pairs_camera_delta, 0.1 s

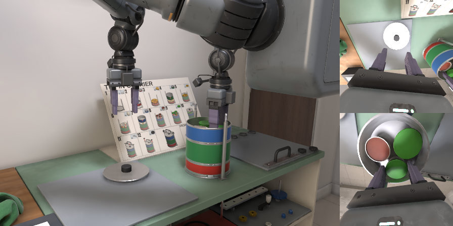R 154 41 959, -2 97 23, 52 -18 83, 59. L -136 -11 908, -1 97 23, 92 -8 38, 50. Base. Camera 414, 1 -97 -23

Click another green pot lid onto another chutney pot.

R: position x=+0 y=+4 z=+1 rotation rx=+0.0 ry=+0.0 rz=+0.0 grip=-10 | base forward=+0 left=+0 turn_left=+0.0
